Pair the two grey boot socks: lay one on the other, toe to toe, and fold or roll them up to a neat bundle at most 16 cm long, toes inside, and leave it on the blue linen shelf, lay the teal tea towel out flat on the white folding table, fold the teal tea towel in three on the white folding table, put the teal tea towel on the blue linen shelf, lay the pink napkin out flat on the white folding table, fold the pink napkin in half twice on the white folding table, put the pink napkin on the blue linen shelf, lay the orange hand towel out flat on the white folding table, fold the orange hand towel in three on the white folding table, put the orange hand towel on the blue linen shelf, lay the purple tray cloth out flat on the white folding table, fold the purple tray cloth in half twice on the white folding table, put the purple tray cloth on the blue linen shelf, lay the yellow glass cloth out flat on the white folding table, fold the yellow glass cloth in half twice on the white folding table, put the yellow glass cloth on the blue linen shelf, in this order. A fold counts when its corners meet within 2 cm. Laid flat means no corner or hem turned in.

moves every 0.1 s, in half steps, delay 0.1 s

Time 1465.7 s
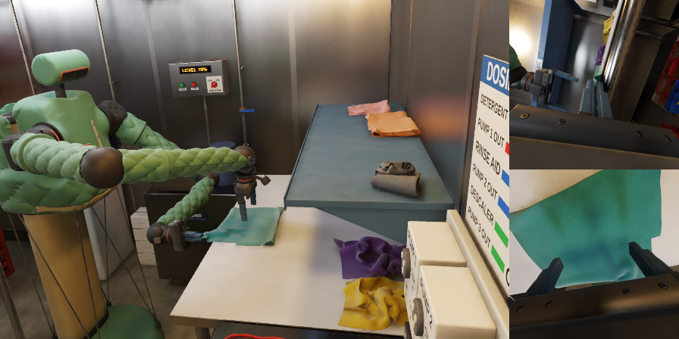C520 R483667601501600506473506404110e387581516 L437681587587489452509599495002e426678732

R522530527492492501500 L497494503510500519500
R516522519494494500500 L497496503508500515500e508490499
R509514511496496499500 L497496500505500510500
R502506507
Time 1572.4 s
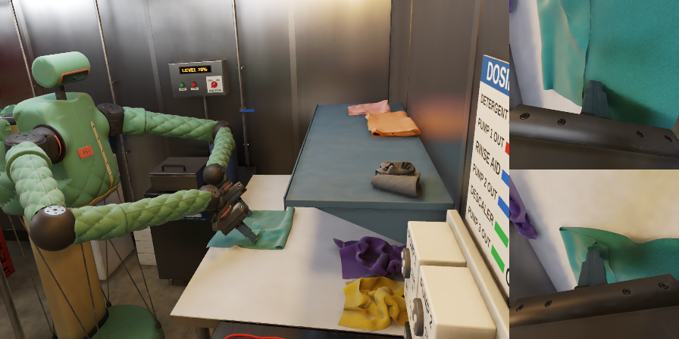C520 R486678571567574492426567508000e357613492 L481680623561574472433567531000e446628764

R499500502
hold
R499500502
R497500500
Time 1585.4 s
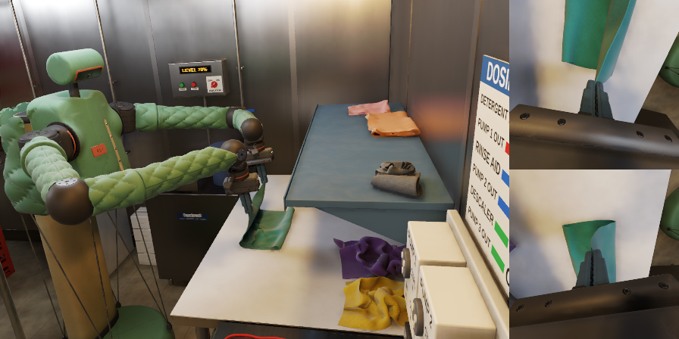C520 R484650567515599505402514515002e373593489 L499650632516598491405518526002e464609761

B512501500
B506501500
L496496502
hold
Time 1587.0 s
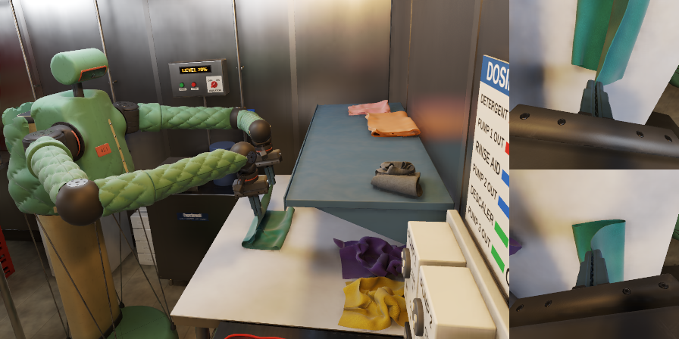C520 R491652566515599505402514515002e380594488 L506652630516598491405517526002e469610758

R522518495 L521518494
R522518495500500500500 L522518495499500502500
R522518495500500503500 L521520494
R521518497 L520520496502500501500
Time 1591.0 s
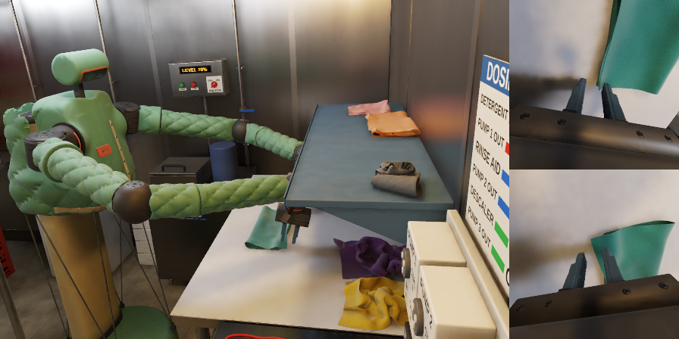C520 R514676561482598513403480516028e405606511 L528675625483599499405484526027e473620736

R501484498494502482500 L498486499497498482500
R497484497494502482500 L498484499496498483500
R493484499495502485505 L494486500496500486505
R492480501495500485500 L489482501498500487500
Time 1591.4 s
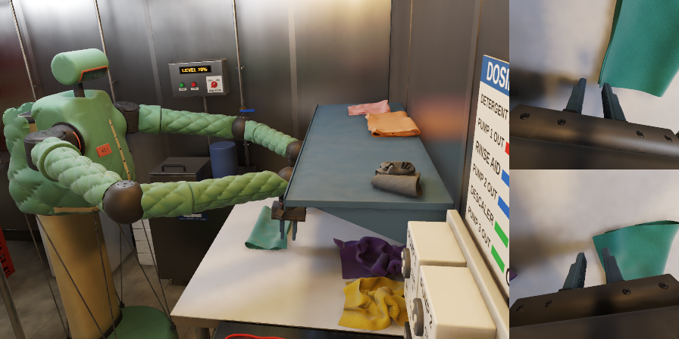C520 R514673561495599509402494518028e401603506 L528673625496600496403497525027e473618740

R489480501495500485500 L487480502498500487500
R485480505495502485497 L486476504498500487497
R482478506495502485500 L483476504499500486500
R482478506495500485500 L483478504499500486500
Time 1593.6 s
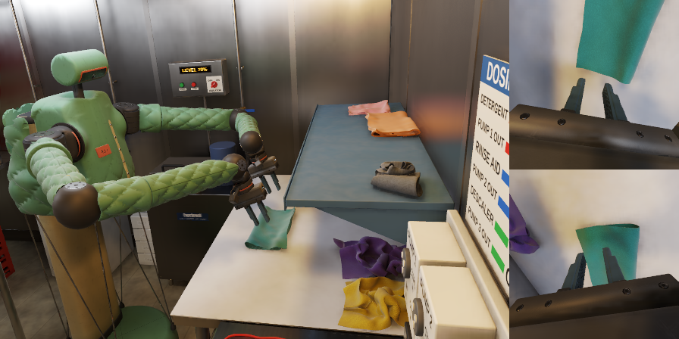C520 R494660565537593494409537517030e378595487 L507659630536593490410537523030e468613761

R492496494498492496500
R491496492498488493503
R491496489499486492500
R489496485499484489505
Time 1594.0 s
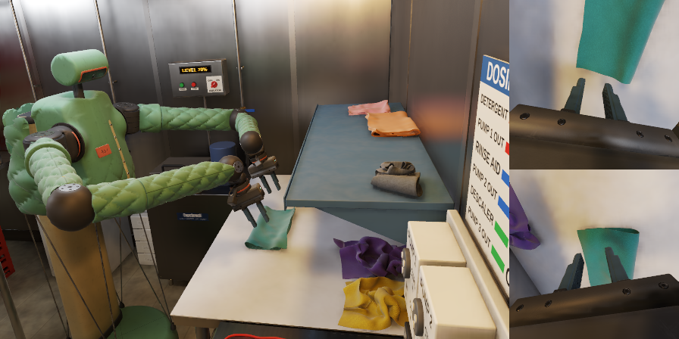C520 R493659564541591495409541510037e375596485 L507659630536593490410537523030e468613761

R489496482499480486500
R486494486500478487505
R485494484500478487500
R483496483500476484505
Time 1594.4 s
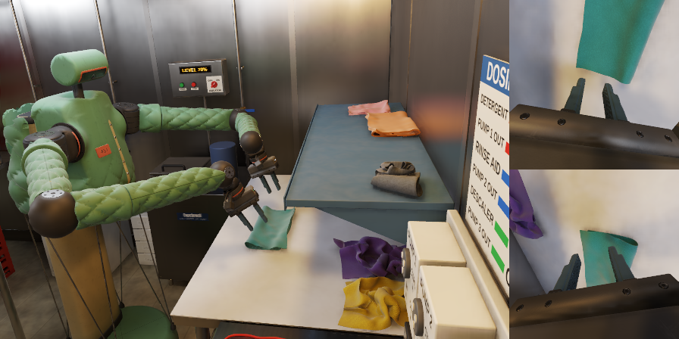C520 R491659560549587502413549497047e366597481 L507659630536593490410537523030e468613761

R483496483500476484500
R483496483503476484505
R486494486503476484500
R485494487505476485504
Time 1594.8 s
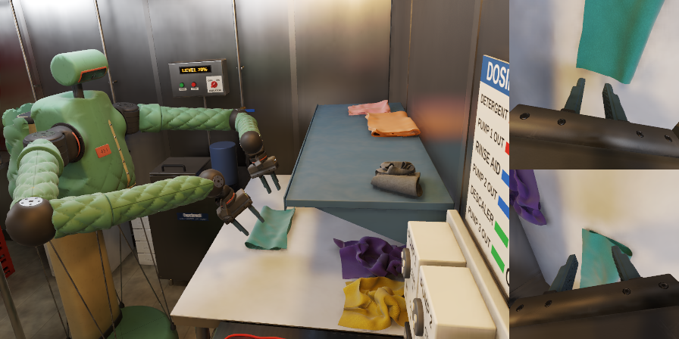C520 R487659556558581513421559482057e355599476 L507659630536593490410537523030e468613761

R486496488505476485500
R486498488503478487505
R488498492505480488500e477502493
R490498494505480488505
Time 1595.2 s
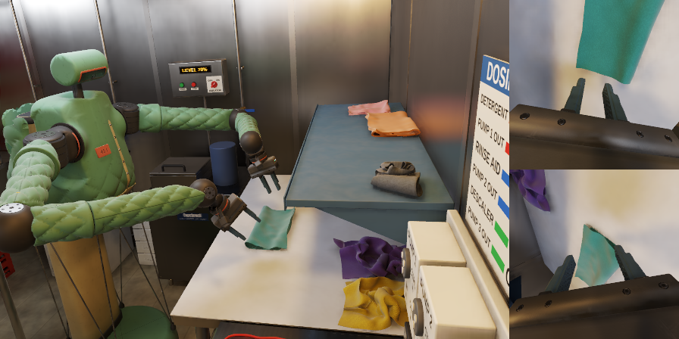C520 R485658553562574525432567471066e345601472 L507659630536593490410537523030e468613761

R488502492506478487500
R485506493508476488506
R485506493509476487500
R485506493509476487506
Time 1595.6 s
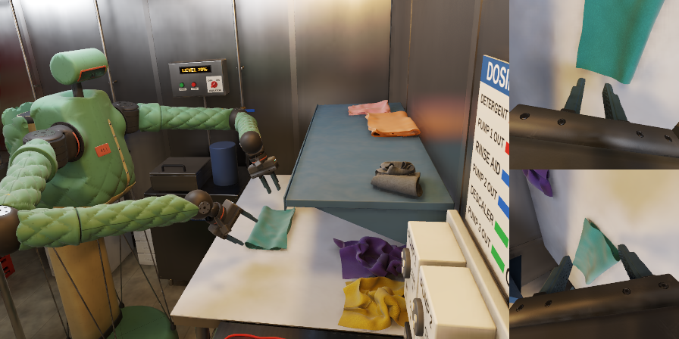C520 R482659551563567539444575465077e338601470 L507659630536593490410537523030e468612761

R484508494510474488500
R485508495510474488505
R485510495510476488500
R487508497510476488505
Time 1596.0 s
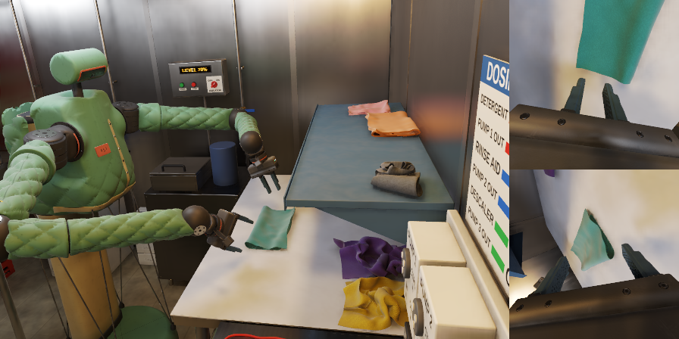C520 R479662549560557555458582461088e331606469 L507659630536593490410537523030e468612761

R488508498509478489500
R489508501511480491504
R489506501511480491500
R488506498509482492500
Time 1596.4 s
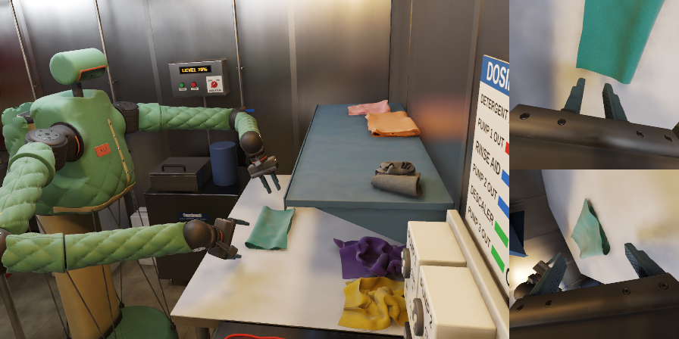C520 R477665548554548569470588462097e328615470 L507659630536593490410537523030e468612761

R491504498507486495500
R492504501507488495503
R494502500504492495500
R496500502501496498500
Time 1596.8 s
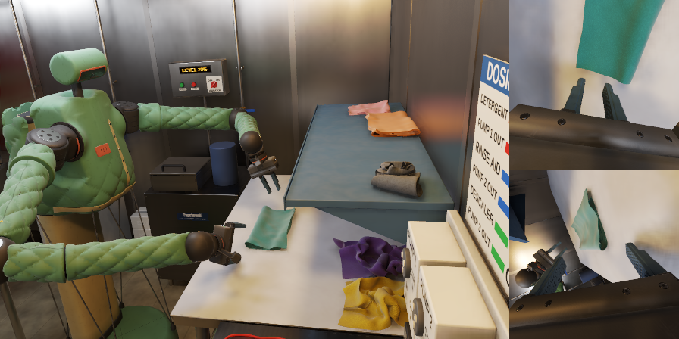C520 R475666547549542577478591465100e327622471 L507659630536593490410537523030e468612761

R497498503500498500500
hold
R499498502
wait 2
L502498501
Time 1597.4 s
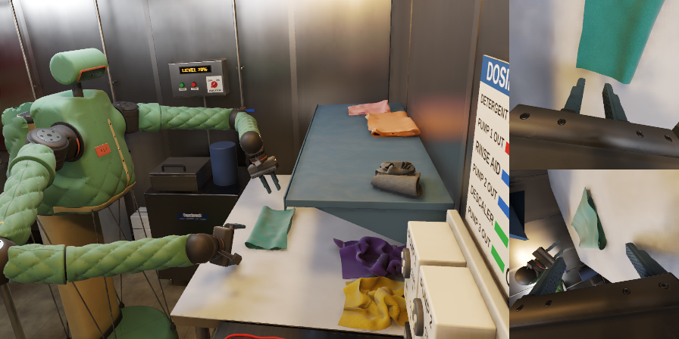C520 R475667547548541578479591465100e327623472 L507659630536593490410537523030e468612761

R500494503497504500496 L502500501500500500503
R502492504495508503500e514486499 L502500501
R503490505493510505495 L502498501
R506486505492514506500 L503500503498500499495
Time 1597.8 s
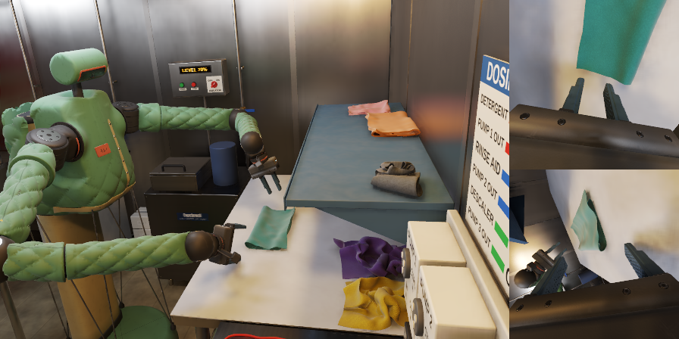C520 R476666547550544575476590463091e327621471 L508659630536593491410537524033e468612760

R508486506491516508494 L504500501498500499493
R509488508488518508500 L504500501
R512488508487520510494 L506500500500500500493
R512488510488522511500 L506500500
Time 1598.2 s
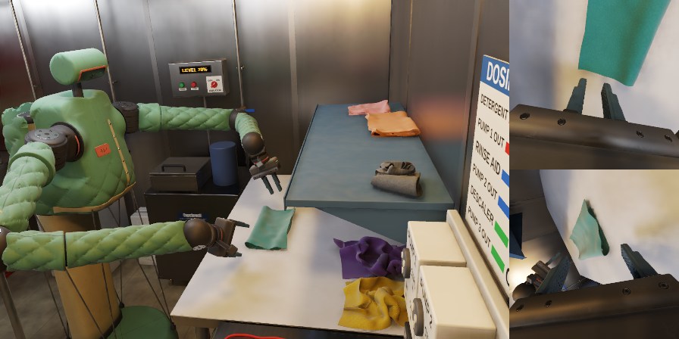C520 R478664548556552564466585461079e329613470 L509660630536593490410537523024e468613760

R512486510490524512493 L506500500
R512486510490524512500 L507500498
R513486509488524514493e547456506 L507500498501502498497
R513488509488524514500 L508500499501502498507
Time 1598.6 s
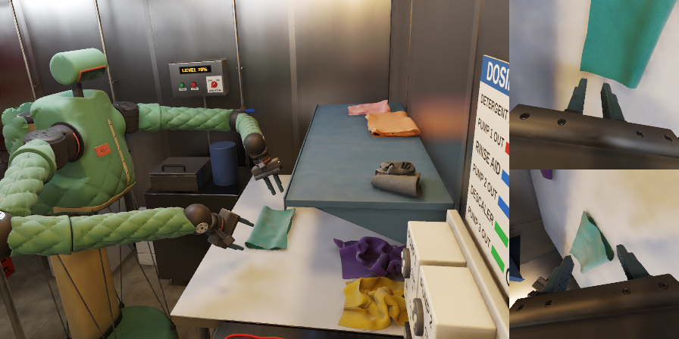C520 R481662550561562549452579461065e333604470 L511660629536593490410537524021e469613759

R513490509490522515494 L507500501500500500500
R514492512491522513500 L506498500
R514494512492522512493 L506500500500500500495
R514498512492520512500 L507500501
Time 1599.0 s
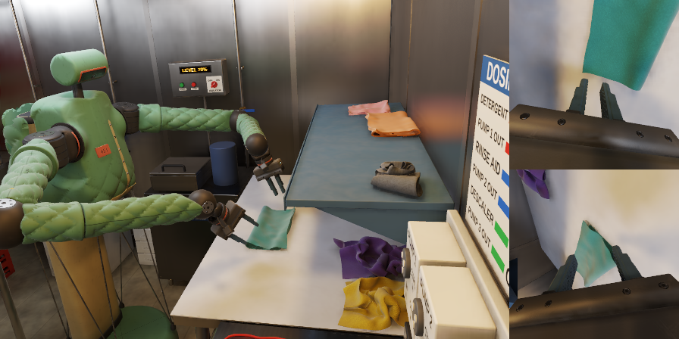C520 R484661551561571534438570465052e341597471 L513661628536593490410537524021e469614758

R517498511494520513492 L507502501498500499492
R521498513494520513500 L507502498
R522498514494520513492 L508502499499500502496
R521500515494520513500 L508502497
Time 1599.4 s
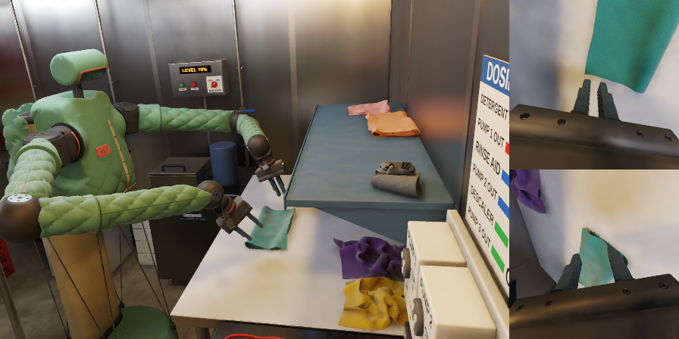C520 R489661553558578522427562472036e349596473 L515662627536593490411538524009e469614757

R522502514495520512492 L510502495
R527504515497520513500 L511502493500500500500
R530504515497520513493 L512502495502500501497
R531504513495520515500 L512502495
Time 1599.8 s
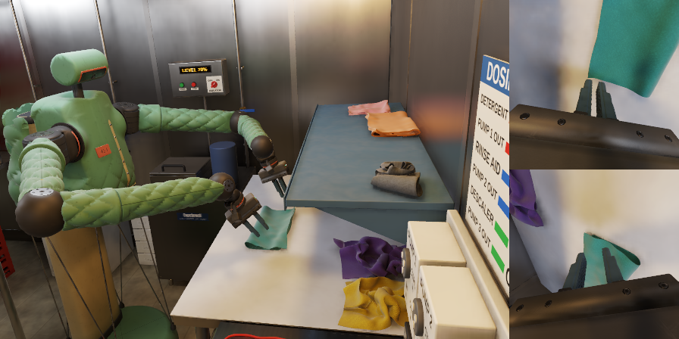C520 R495663556553584512418554483021e361594478 L517663626535593490410537524002e470615755

R528504513497520516493e571492537 L514502496500500500495
R528504513498520514500 L514502496499500502500
R528504513498520514496 L514502496500500503500
R526508512500518516500 L514506496
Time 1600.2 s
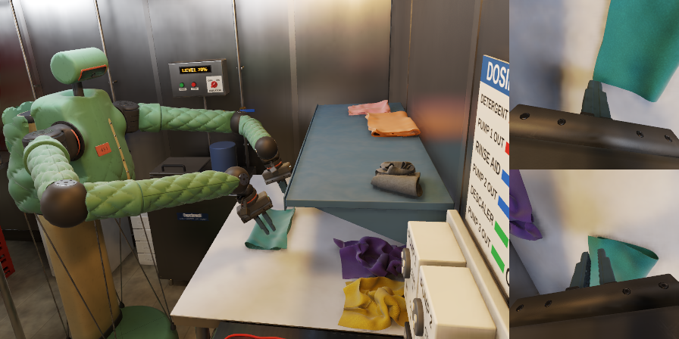C520 R501664558544590503410544495009e373592484 L521664625534594490410535524000e470614753

R530506508500518516500 L518504494500500503500
R537510506500518518500 L522506493500500506500
R544512506500520518491 L528510492502500507500
R546514505502518520500 L532516490504500511500
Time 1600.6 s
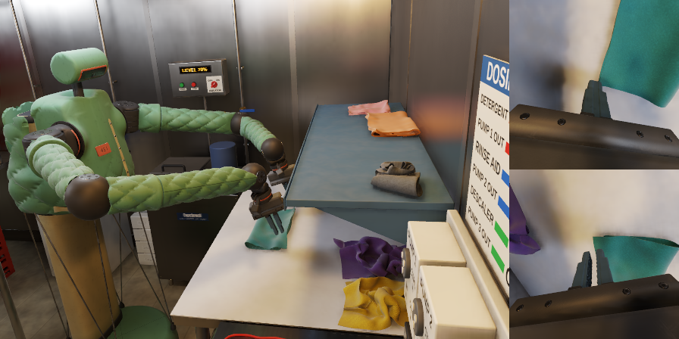C520 R509667559532595498406532508000e384592491 L526666623531595491408532525000e471615750

R540516503503516518500 L529518488504500514500
R527518502501512517500 L521518491504500514500
R516522503503508515500 L511522496504500514500
R507530501503506515500 L503532500503500515500
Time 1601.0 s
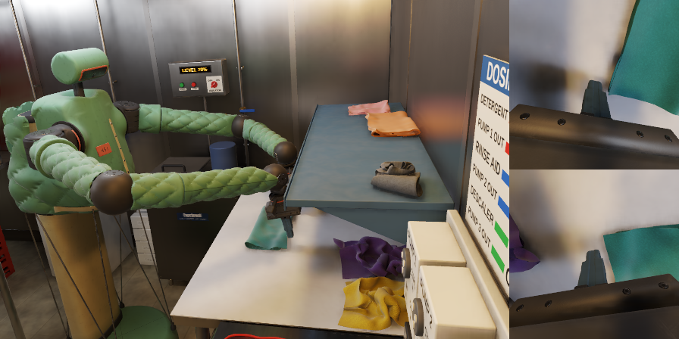C520 R517672560518598497403518518000e396594501 L532671621520598494406521525000e472616742

R503538500503504515500 L499540502504500517500
R502536501502502513500 L497540503505500515500e503518460
R502528501502500507500 L496530502505500512500
R498512499500500503500 L497512503502500507500
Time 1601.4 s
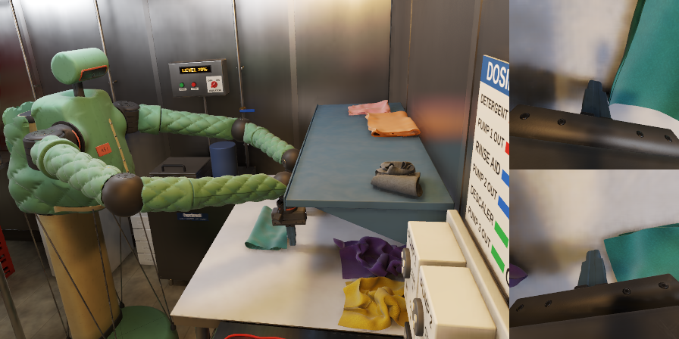C520 R519680560507600499403508521000e401598506 L532680621509600498404509526000e473619738

hold
hold
L497496500
hold
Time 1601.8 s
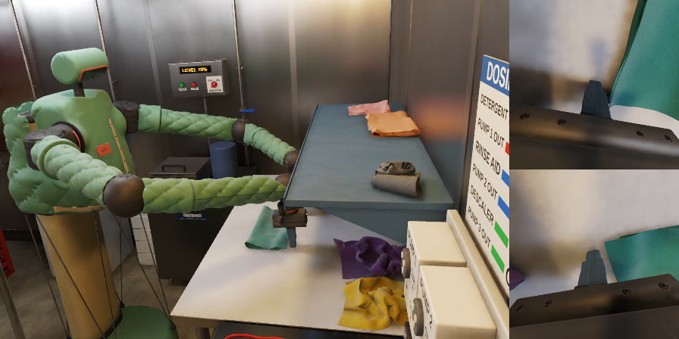C520 R518681560507600499403507521000e402599506 L532681621507600498404507526000e473620737

R500500500
hold
L498496499
hold
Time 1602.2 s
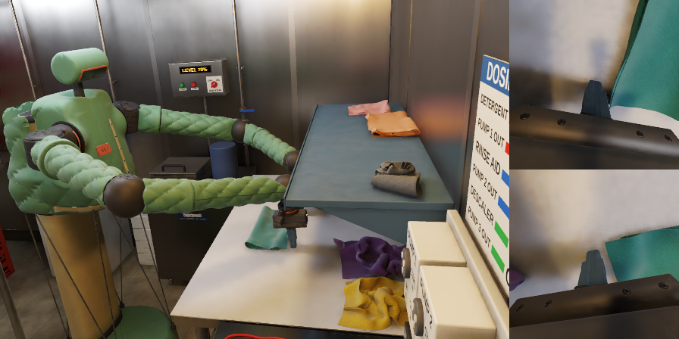C520 R519681559507600499403507521000e402599507 L532681621507600498404507526000e473620737

L497496500
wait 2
R496496502
R493496502 L496496502
R490496502 L493496502
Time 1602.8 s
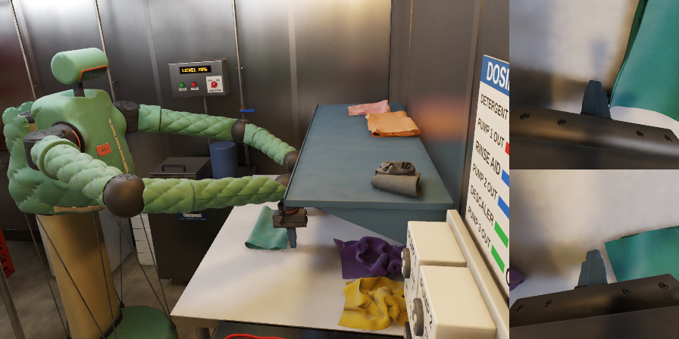C520 R518681559507600499403507521000e402599507 L532681621507600498404507526000e473620736

R489496504 L490496502
R488496505 L487498502
R486496504500502503500 L487498502500498503500
R483496504e508504509 L485496503
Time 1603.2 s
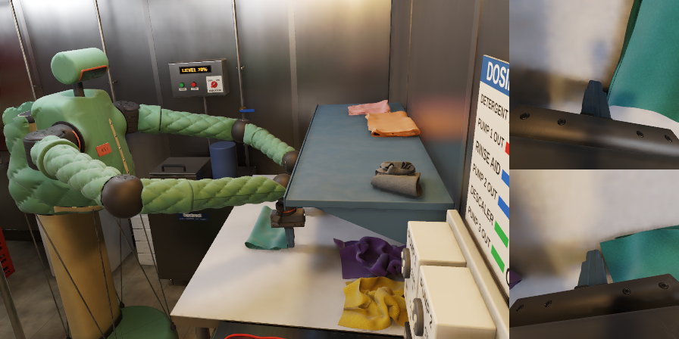C520 R517681560507600499403507521000e401599506 L530681621507600498404507526000e472620737

R483496504 L482496503
R482496506 L480496504
R479496506 L482496506
R478496507500500503500 L482496506500500503500
